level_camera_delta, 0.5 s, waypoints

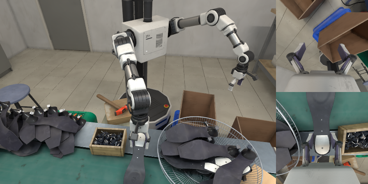R -7 628 464, -3 99 -17, -99 0 17, 50. L 627 688 948, 0 100 0, -81 0 -58, 96. Camera 716, -1 60 80, 100 2 0

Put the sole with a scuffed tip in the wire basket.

R505433504499499501490 L500500500500500500500
